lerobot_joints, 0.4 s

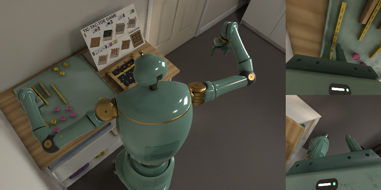R joints 83 88 -39 103 -156 162 -46, 405 -509 204, 0 0 -100, -17 -99 0, 75. L joints 146 119 -114 102 124 -134 64, 292 628 37, 0 0 -100, 49 -87 0, 17. Torso joints 189. Base. Camera -499 257 1386, 50 -17 -85, -23 -97 5
{"right_j1.pos": 83.2, "right_j2.pos": 88.1, "right_j3.pos": -39.1, "right_j4.pos": 103.3, "right_j5.pos": -156.1, "right_j6.pos": 161.8, "right_j7.pos": -46.1, "right_grip.pos": 68, "left_j1.pos": 145.9, "left_j2.pos": 118.5, "left_j3.pos": -113.7, "left_j4.pos": 101.6, "left_j5.pos": 124.0, "left_j6.pos": -133.6, "left_j7.pos": 63.8, "left_grip.pos": 16, "t1.pos": 188.6, "forward.pos": 0.0, "left.pos": 0.0, "turn_left.pos": 0.0}

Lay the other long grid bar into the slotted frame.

{"right_j1.pos": 83.2, "right_j2.pos": 88.1, "right_j3.pos": -39.1, "right_j4.pos": 103.2, "right_j5.pos": -156.1, "right_j6.pos": 161.8, "right_j7.pos": -46.2, "right_grip.pos": 68, "left_j1.pos": 146.5, "left_j2.pos": 118.2, "left_j3.pos": -114.7, "left_j4.pos": 101.1, "left_j5.pos": 123.1, "left_j6.pos": -132.8, "left_j7.pos": 63.2, "left_grip.pos": 16, "t1.pos": 188.6, "forward.pos": 0.0, "left.pos": 0.1, "turn_left.pos": 0.0}
